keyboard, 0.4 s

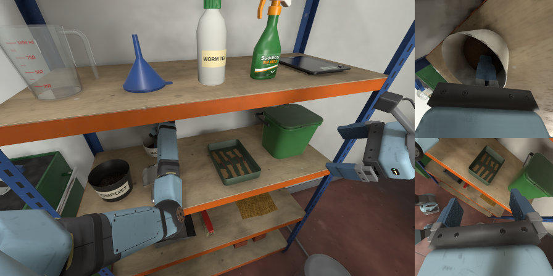R 296 246 295, -51 57 65, 53 -39 76, 94. L -246 537 685, -39 90 18, 81 43 -38, 0. Camera 578, 0 58 81, 100 0 0

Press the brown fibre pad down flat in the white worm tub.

L> d24 r62 s11 i3 j6 z40
